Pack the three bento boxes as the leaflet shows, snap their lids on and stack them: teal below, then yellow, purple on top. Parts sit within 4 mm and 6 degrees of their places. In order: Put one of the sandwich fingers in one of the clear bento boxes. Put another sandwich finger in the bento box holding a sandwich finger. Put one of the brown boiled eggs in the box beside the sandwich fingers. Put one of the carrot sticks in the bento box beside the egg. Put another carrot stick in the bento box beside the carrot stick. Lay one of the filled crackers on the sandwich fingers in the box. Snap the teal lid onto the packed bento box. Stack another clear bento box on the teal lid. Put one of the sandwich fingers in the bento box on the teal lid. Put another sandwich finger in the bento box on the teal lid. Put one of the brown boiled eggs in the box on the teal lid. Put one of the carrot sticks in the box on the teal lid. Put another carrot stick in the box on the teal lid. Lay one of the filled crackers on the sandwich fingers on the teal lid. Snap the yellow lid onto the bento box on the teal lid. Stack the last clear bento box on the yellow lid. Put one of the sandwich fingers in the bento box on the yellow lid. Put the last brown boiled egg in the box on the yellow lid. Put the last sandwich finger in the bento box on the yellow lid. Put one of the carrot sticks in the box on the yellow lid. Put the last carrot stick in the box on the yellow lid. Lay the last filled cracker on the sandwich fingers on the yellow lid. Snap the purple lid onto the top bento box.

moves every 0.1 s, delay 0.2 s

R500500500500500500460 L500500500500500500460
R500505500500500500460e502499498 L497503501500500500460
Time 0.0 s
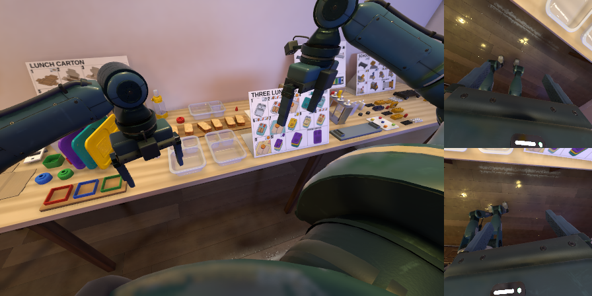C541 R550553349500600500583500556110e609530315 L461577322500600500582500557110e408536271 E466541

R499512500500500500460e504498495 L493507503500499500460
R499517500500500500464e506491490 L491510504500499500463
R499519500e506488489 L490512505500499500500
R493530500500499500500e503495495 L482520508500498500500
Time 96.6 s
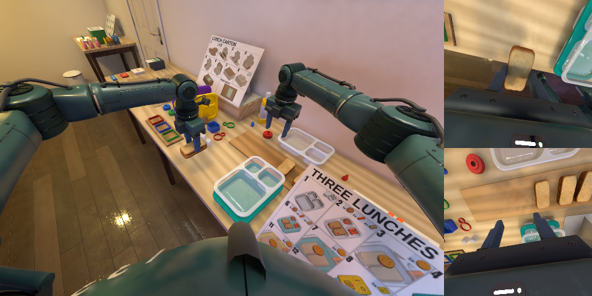C544 R554600382500600499568500427062e575543310 L475601363500600500565500424046e416537317 E506545

hold
R510511491
R521523481
R531534471
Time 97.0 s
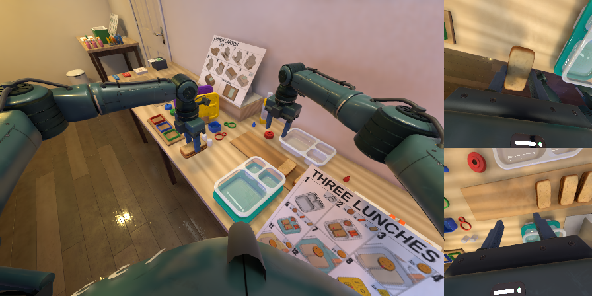C544 R554600381500600500568500427062e579544309 L475601363500600500565500424046e417537318 E506545

R533539466
R525537473
R515530484
R506518492
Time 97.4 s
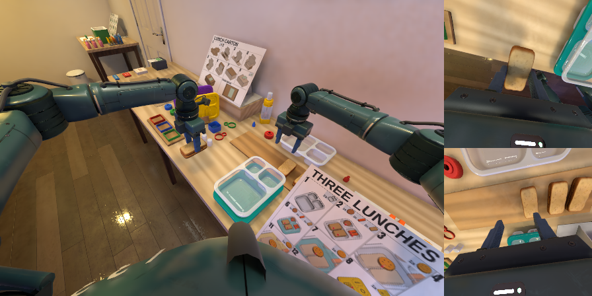C544 R567615369500600500568500427062e597553299 L475601363500600500565500424046e417537318 E506545

R502507497
R501501500500501500500
hold
hold
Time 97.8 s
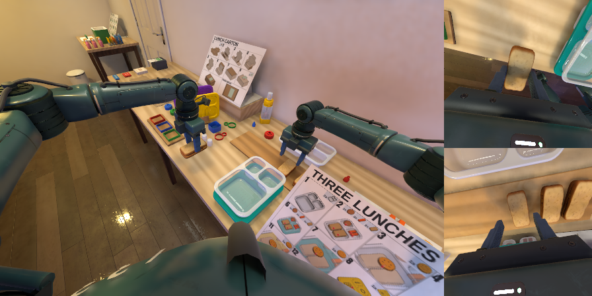C544 R570622366500600500568500427062e599555298 L475601363500600500565500424046e417537318 E506545

hold
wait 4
R501511499
R501521499e497506500
R501525499
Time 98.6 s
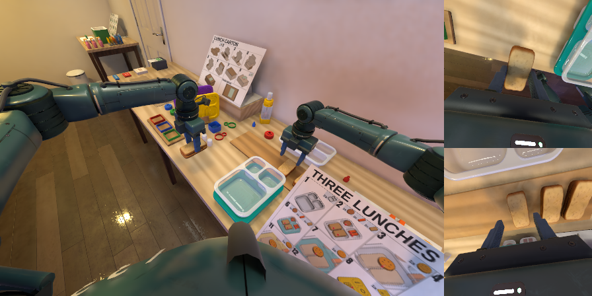C544 R570622366500600500567500426062e599556297 L475601363500600500565500424046e417537318 E506545

R500521499
R500514498
R500507499500500500480
R500503500
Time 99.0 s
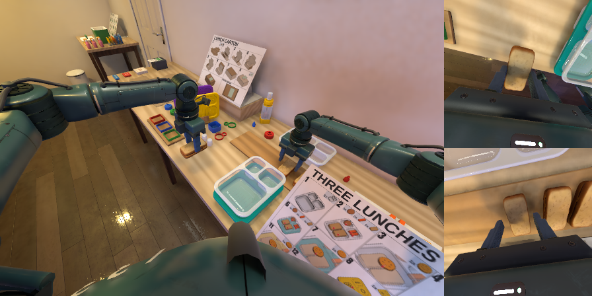C544 R570632365500600499567500426062e597559297 L475601363500600500565500424046e417537318 E506545

hold
hold
hold
hold
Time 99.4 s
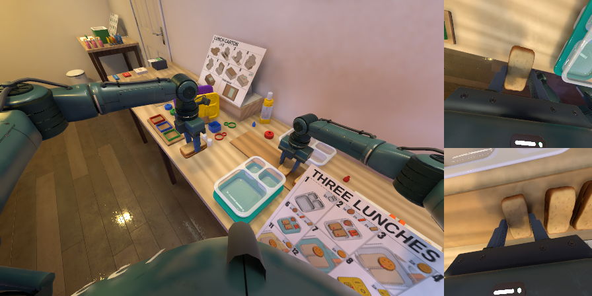C544 R570633365500600499567500426046e597560297 L475601363500600500565500424046e417537318 E506545

R500497500500500500495
R500484500
R500468500
R496452497
R488444493e511474500
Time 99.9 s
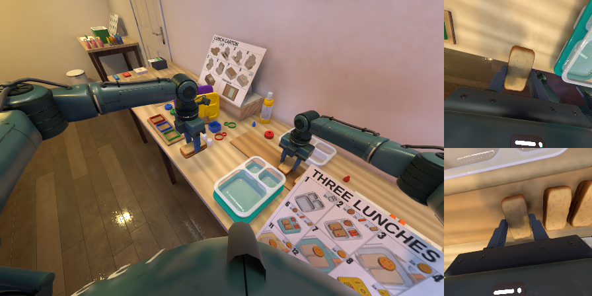C544 R570626365500600500567500426046e599557297 L475601363500600500565500424046e417537318 E506545

R473453484499501500500
R458468475
R448485470500501500500
R443495468
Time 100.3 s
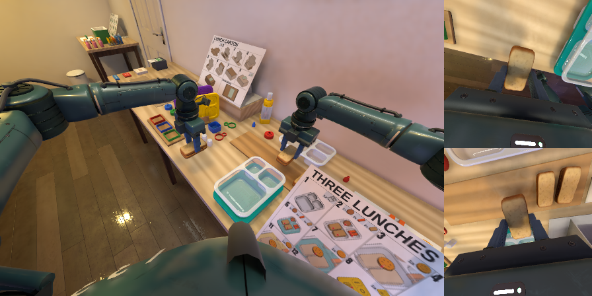C544 R559606358500600500567499425045e602549297 L475602363500600500565500424046e417537318 E506545

R442499467499501501500e483504510
R441500466499501501500e479502512
R443503467
R446506470500501500500
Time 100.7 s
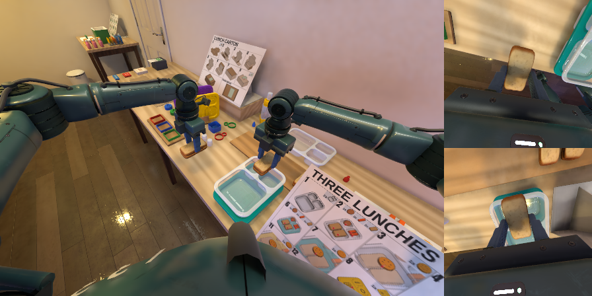C544 R534605344500600500565500424045e595550301 L475601363500600499565500424046e417537318 E506545

R459509478
R474510487
R488507493
R496502497
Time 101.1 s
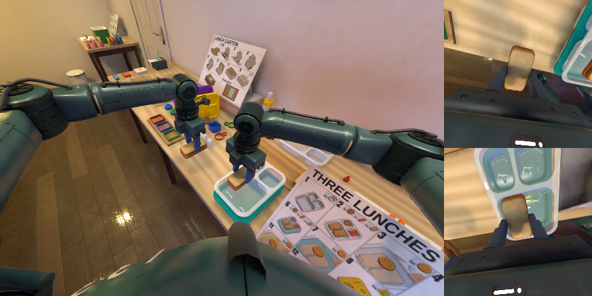C544 R515608334500600500565500424045e585554305 L475601363500600500565500424046e417537318 E506545

hold
hold
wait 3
Re501491502
Re500477505
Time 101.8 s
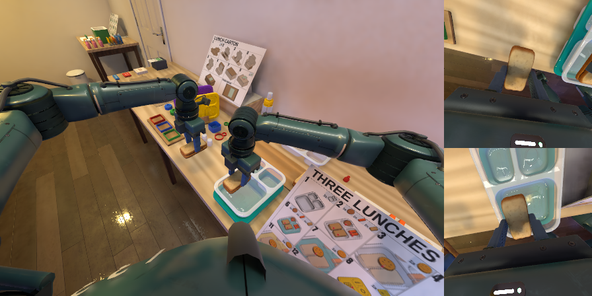C544 R514609333500600500565500424045e584554305 L475601363500600500565500424046e417537318 E506545

Re499469506
R499500500e499464505
Re495463505
Re493465503 Le500501500
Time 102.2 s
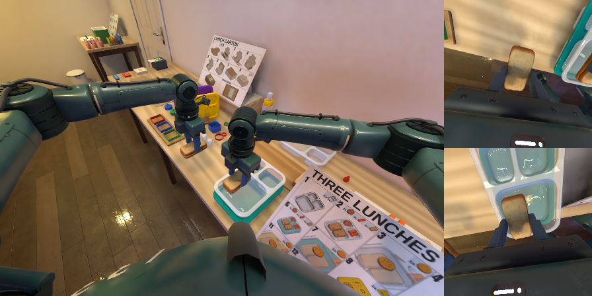C544 R514609333500600500565500424045e584542307 L475601363500600500565500424046e417537318 E506545

Re491467502
Re489468501
Re486468500
Re491478499
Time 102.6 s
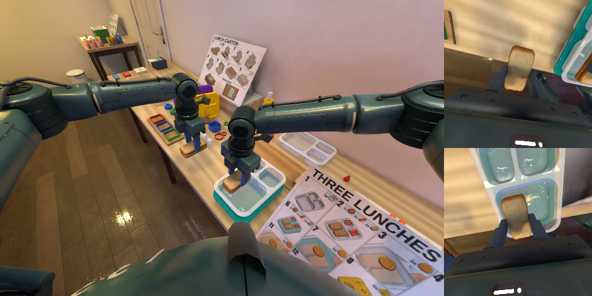C544 R514609333500600500565500424045e580527308 L475601363500600500565500424046e417537318 E506545

R501499500
hold
hold
hold
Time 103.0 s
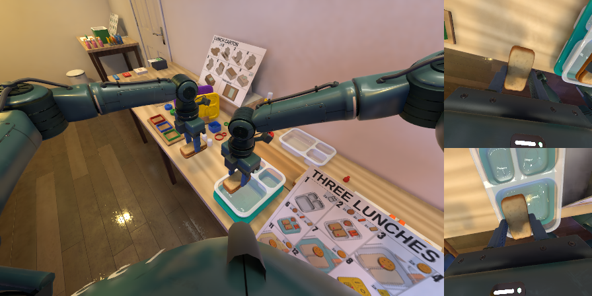C544 R514609333500600500565500424045e577521308 L475601363500600500565500424046e417537318 E506545

R499508501
R499517502
R499521501
R499521500
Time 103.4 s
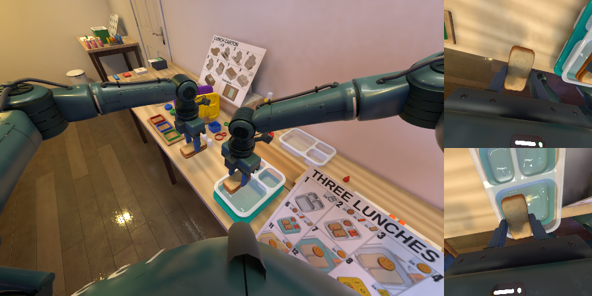C544 R514611333500600500565500424045e576524309 L475601363500600500565500424046e417537318 E506545

R500517499
R500511499e497504501
R500506499e497502501
R500503500e499499500
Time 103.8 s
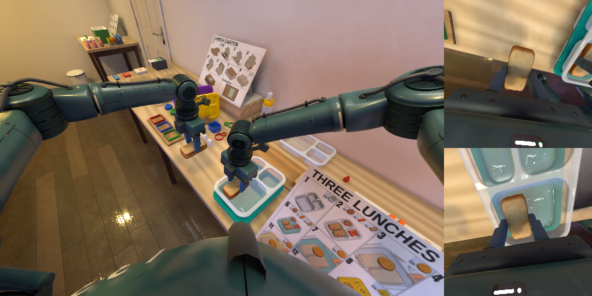C544 R514619333500600500565500424045e575528310 L475601363500600500565500424046e417537318 E506545

hold
hold
hold
R500499500500500500514
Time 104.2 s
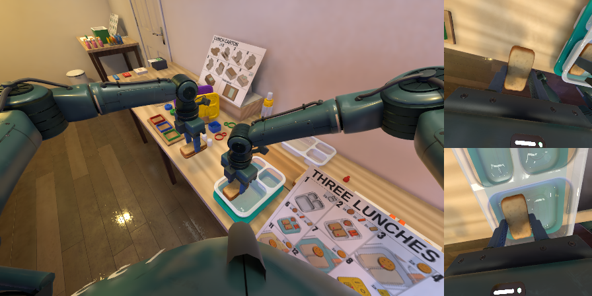C544 R514621333500600500565500424045e574528310 L475601363500600500565500424046e417537318 E506545

R500500500500500500505
R500500500
hold
R500497500
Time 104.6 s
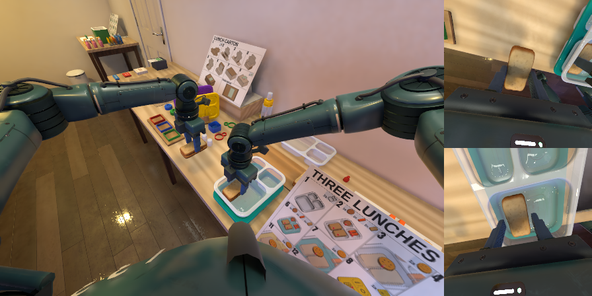C544 R514621333500600500565500424050e574528310 L475601363500600500565500424046e417537318 E506545

R500492500
R500482500
R500469501
R508458504499498500500 L505500496
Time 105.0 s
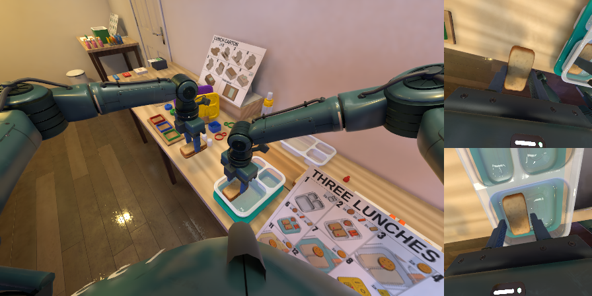C544 R514617333500600500565500424050e575526309 L475601363500600500565500424046e417537318 E506545

R522452506499493499500 L514501488
R538460509498487499514e531479485 L527501479
R553478512497482499500e537490483 L538501470
R562493515497480499500e539502483 L543502464
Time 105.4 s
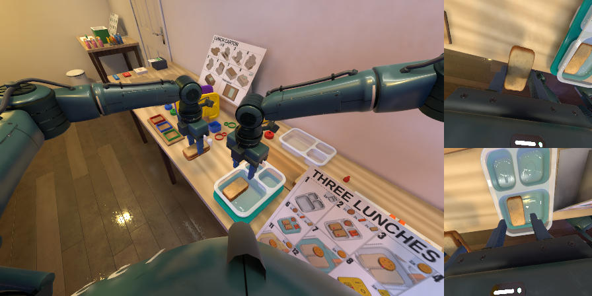C544 R523598336501600499573499431050e585516305 L482602358500600500565500424046e419537318 E506545

R564500517498479499500e536506483 L544503462
R564503515497478498500e532508483 L544504461
R563506511497477498500e528509483 L544504462
R562509504497476499500e528509481 L543505463
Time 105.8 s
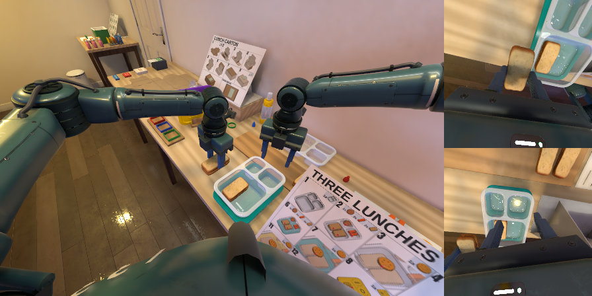C544 R551597343503600495590495458064e601518297 L501603342499600500565500424046e430538321 E506545

R562509495496475499500e529507477 L541506465500501499500
R560508484496475499500e530506473 L534508471
R556506473496475499500e533505465 L523510481
R550505463496475500500e532505461 L513508490
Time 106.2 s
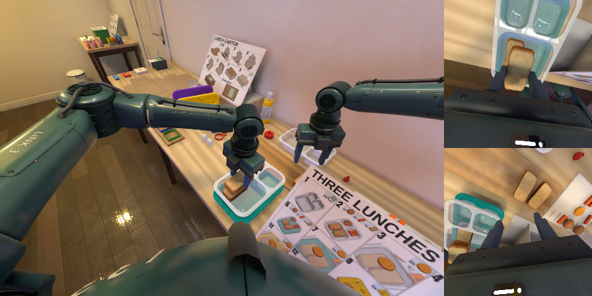C544 R578600341507599491600493494064e615522286 L518606327500600500564500423046e444540323 E506545

R543506456495476500500e530505457 L505504496
R539505450495477500500e530513450 L501501499
R538505446495478500500e528517443
R537507446495479501500
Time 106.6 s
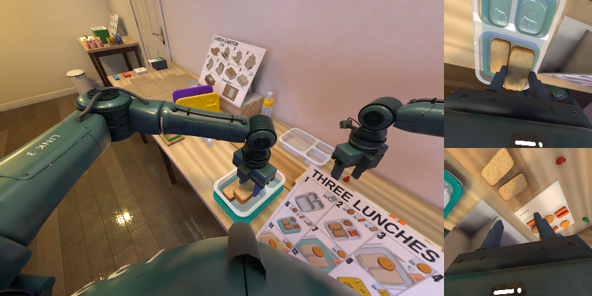C544 R598603322510599488595494531064e629525266 L522608324500600500564500423046e448541323 E506545

R535510446495479501500
R531519452496481501500 L500500500
R525534462496486500500
R517540475497491500500
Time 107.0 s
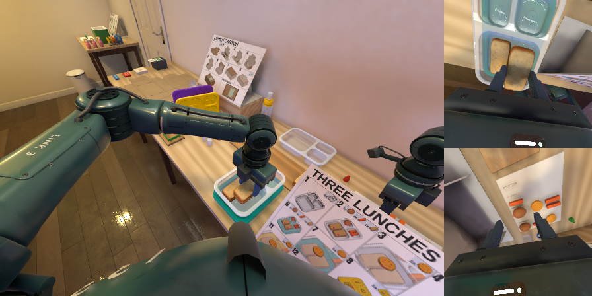C544 R613608299512598486581498559064e636534241 L522608324500600500564500423046e448541323 E506545

R507534489498495500500
R502522496
R499510499
R499503500
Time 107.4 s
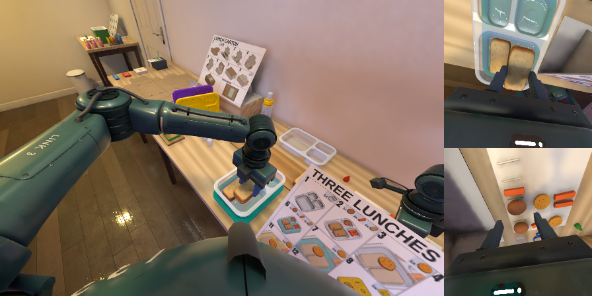C544 R618622292514598483575501566064e636536238 L522608324500600500564500423046e448541323 E506545

hold
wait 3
L501500501
hold
hold
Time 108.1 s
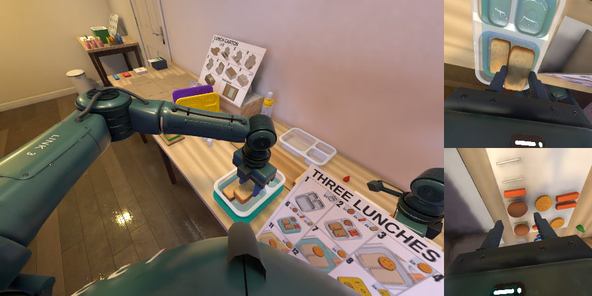C544 R617623292514598483575500566064e637536238 L522608324500600500564500423046e448541323 E506545

hold
L499508499
L498517498
L498521498
L499521499
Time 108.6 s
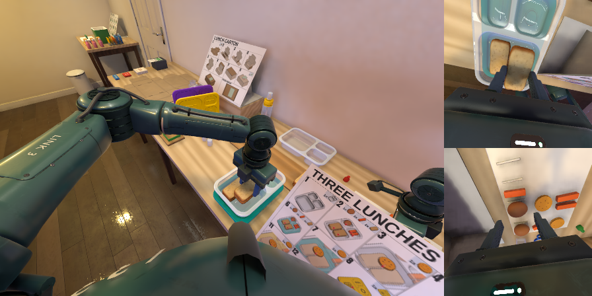C544 R617623292514598484575500566064e636536238 L522610324500600500564500423046e448543323 E506545

L500516500
L500511500
L500506500500501500500
hold
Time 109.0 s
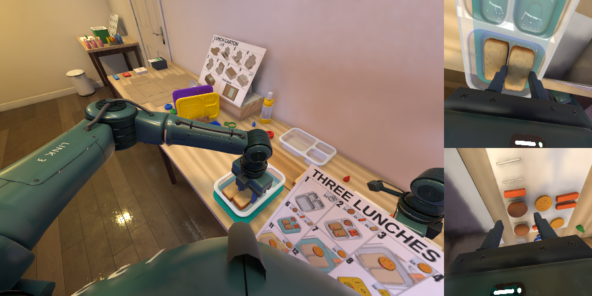C544 R617623292514598483575500566064e636536238 L521618324500600500564500423046e448547322 E506545

L500501500
hold
hold
hold
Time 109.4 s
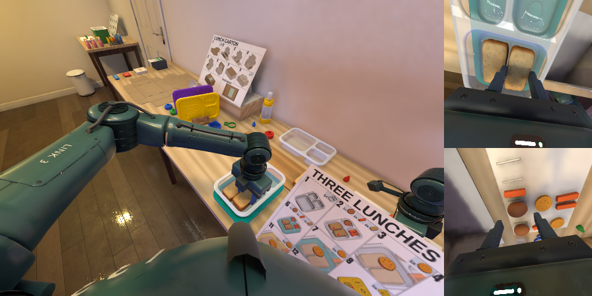C544 R617623292514598484575500566064e636536238 L521620324500600500564500423046e448548322 E506545

R500512500501503500500 L500500500500500500514
R501523500501505500500 L500500500500500500505
R502525498500504500500e499506509 Le500499500
R502520497e498508504
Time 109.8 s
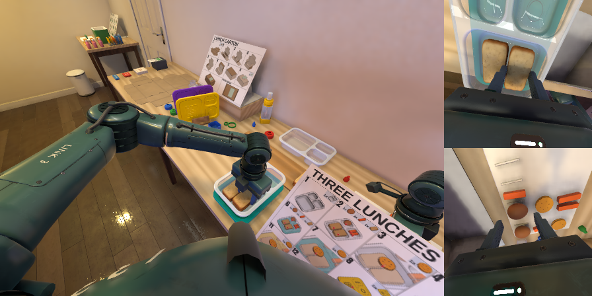C544 R618628292513598484578500563064e636537241 L521620324500600500564500423051e448548322 E506545

R501513497
R501506499500500500482 L500499500
R500502500 L500495500
L499488500
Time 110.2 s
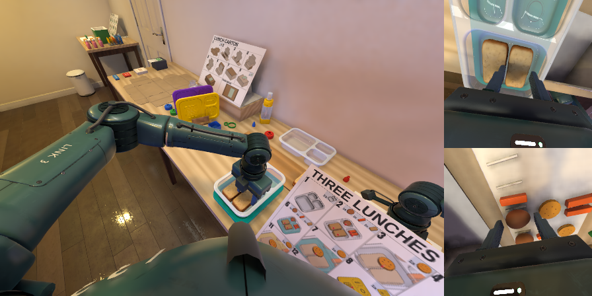C544 R618634291513598483579500562060e636539242 L521620324500600500564500423051e448548322 E506545

L498477502
L494467505500499500500
R500500500500500500495 L478465511500497500500e478477502
R500498500 L461469517500495500475
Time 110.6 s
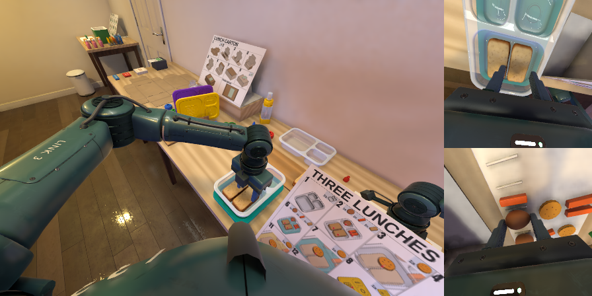C544 R618634291513598483579500562050e636539242 L520610325500600500564500423051e446543323 E506545

R500486500 L450477522499494500500
R498471501501499500500 L446486523499493501500
R492456505500493502500 L444490524500493501500
R484450511499484504500e500496494 L445491523500494500500e454493485
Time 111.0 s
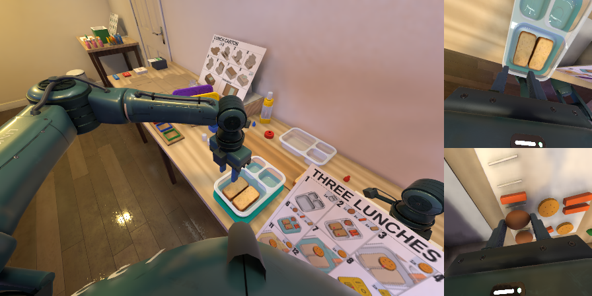C544 R618627291513598484578500562050e636538238 L500599334500600499571499429030e426536321 E506545

R473457520499471506500e500492510 L443492524500493500500e457492482
R463467527500460508500e499491526 L443492525500493501500
R458478532500455509500e495491535 L444492524500493501500
R457485532501454509500e493493539 L444492524500493500500
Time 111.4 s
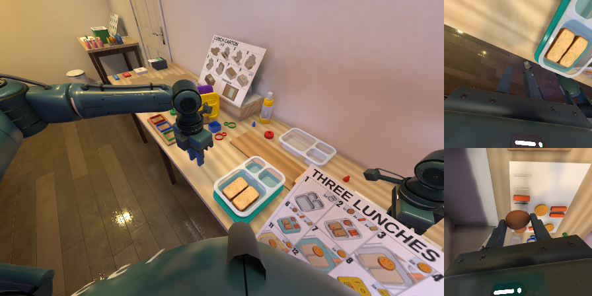C544 R607610299510599488547506588050e636536242 L475596344500600500578499437026e407534313 E506545

R456488532502454508500e492493538 L444492525500493500500
R456489531503454507500e489493538 L445492525500493501500
R456488532503453506500e487493538 L443491525500493501500
R456487532504454505500e484493538 L442491524500493500500
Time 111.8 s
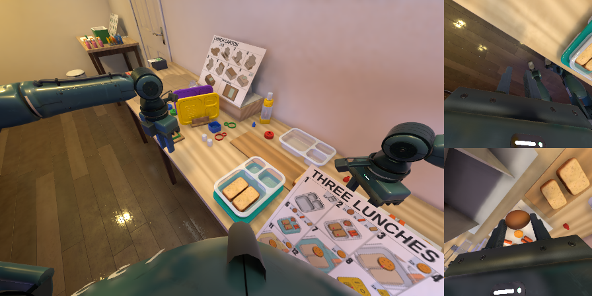C544 R587604313504600495478505597050e632532259 L450592355500600499584499446026e395532305 E506545

R456486532505454505500e481493537 L444491524500494500500
R457486533505454504500e479493536 L445490525500494501500
R457486534506453503500e477496535 L445493525500493501500
R457487532507454502500e476497532 L448496523501493500500
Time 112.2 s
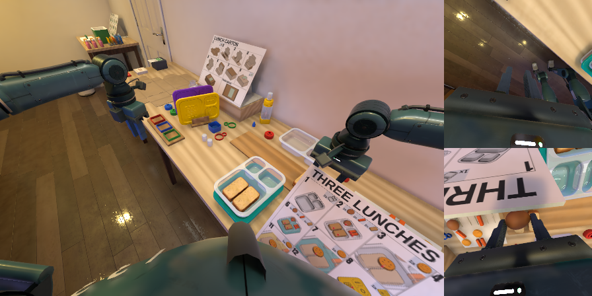C544 R568597327498600503419497559050e624529277 L425588366500600499589499454026e390532300 E506545

R455487531508454501500e473494531 L460502517501495500500
R456488530509454500500 L476506510500497501500
R457492530509454499500 L489505506
R458500529509456499500 L496502503
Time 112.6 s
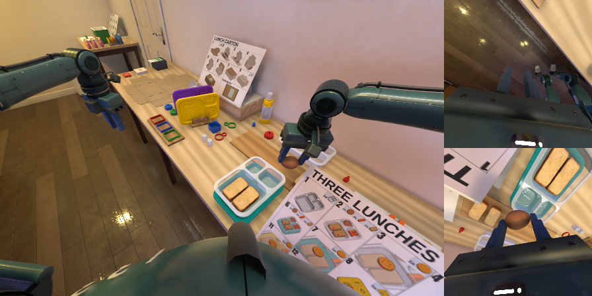C544 R548592341492599510401493491050e612527290 L407588373501600499592499461026e390532300 E506545

R465519524508463499500e472511522
R475537517507474499500e480518515
R488539509504486499500e489520508
R498531503e495514504
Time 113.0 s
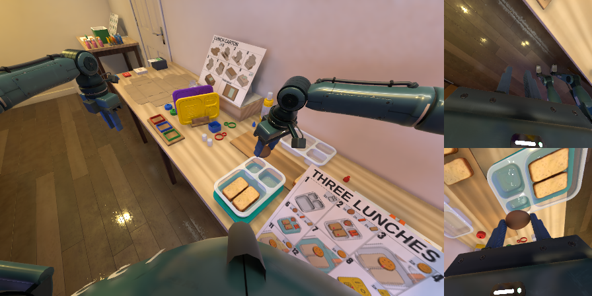C544 R533600352487598515420499439050e600533300 L406589374500600499592499462026e391532301 E506545

R501518501501499500500
R500507500
hold
hold
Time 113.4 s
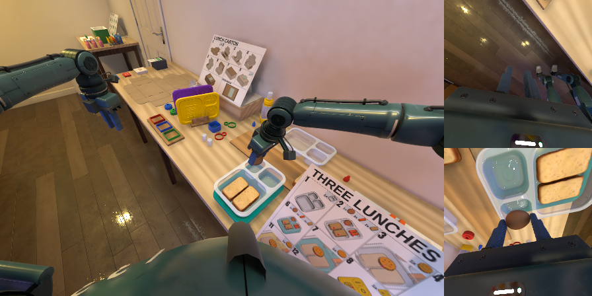C544 R532608353487598516423500436050e598536301 L406589374500600499592500462026e391532301 E506545

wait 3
R501511501
R501521502
R500522501
R500515500
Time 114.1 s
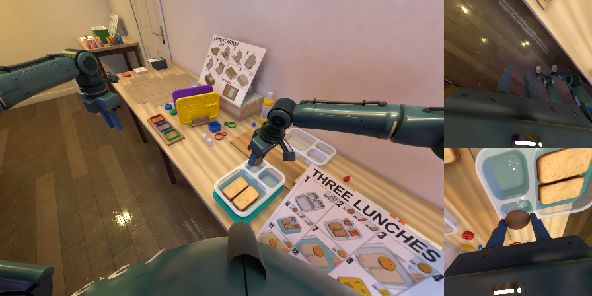C544 R532611353487598516423500436050e598539301 L406589374500600499592500462026e391532301 E506545

R501509500
R501504500
hold
hold
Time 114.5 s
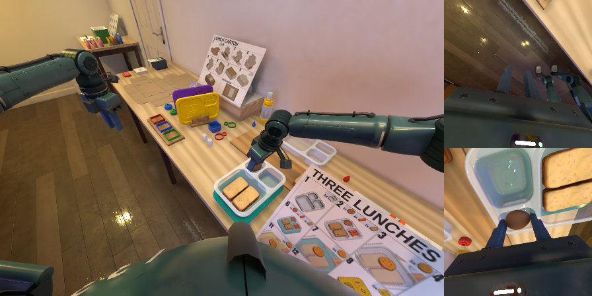C544 R532617353487598516423500436050e597541301 L406589374500600499592500462026e391532301 E506545

R500500500
hold
R500500500499500500514
R500500500499500500503
R500500500500500500494
hold
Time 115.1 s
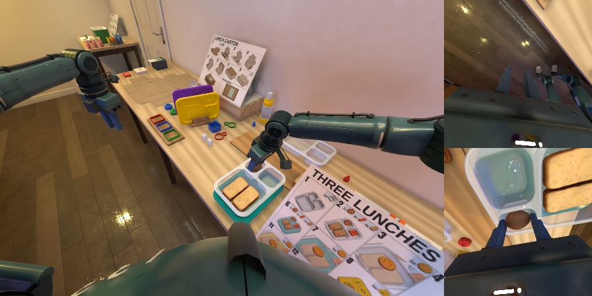C544 R532617353487598516423500436053e597541302 L406589374500600499592500462026e391532301 E506545

R500497500
R500484501
R501468501
R501451500500501501500e506474497 Le500499500
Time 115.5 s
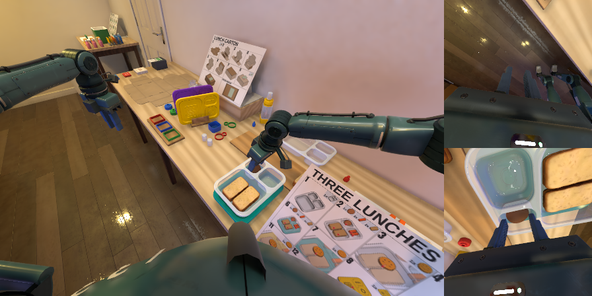C544 R532616353487598516423500436045e597540301 L406589374500600499592500462026e391532301 E506545

R504443496499504501481
R520452486495512503500
R538472475490521506500
R549494468488527507500
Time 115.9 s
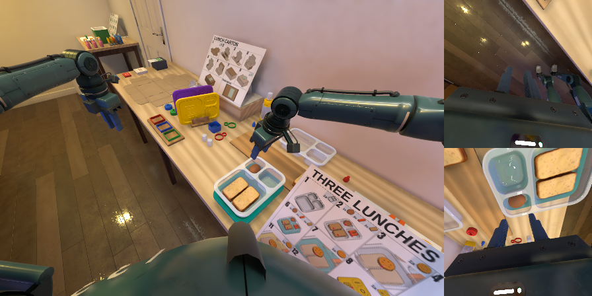C544 R534595352486598516420498440038e603530298 L406589374500600499592500462026e391532301 E506545

R552511464487530506500e541504460
R553519463485531506500e536507459
R553520463485531505500e533511456
R554520462485531504500e528509455
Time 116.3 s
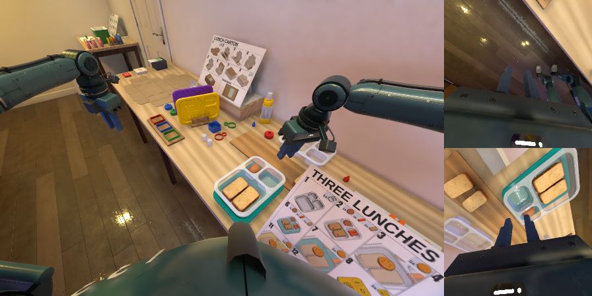C544 R555593338480598505404482479026e621531281 L406589374500600499592500462026e391532301 E506545

R553519462484530503500
R552519463484529502500
R553520463483529500500
R554520463483529499500
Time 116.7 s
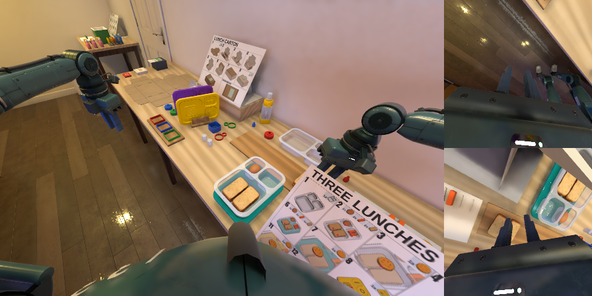C544 R578602321474596493407477529026e632535260 L406589374500600499592500462026e391533301 E506545

R551521464483528499500
R547529467484526499500
R539536473487521498500
R525536483491513498500
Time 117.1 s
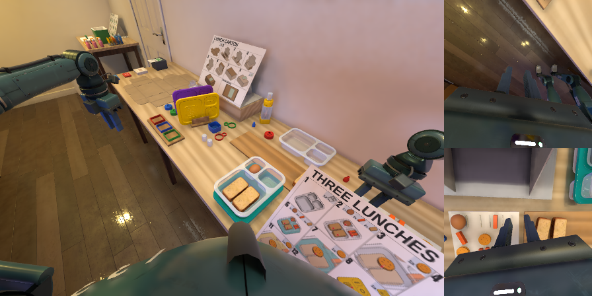C544 R601611306468593481429490570026e636538246 L406589374500600499592500462026e391533301 E506545

R510529493496505499500
R503518498
R501507500
hold
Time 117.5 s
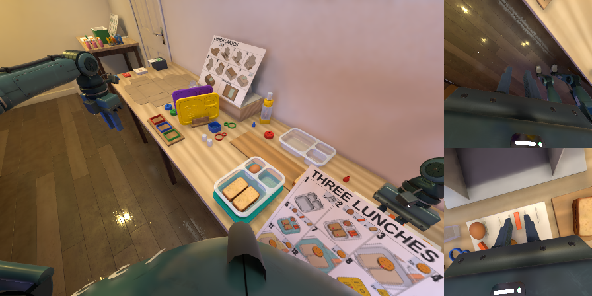C544 R610626299466591476442500582026e635541246 L406589374500600499592500462026e391532301 E506545

hold
R506511502500501500500
R512521503e498503512
R508524501
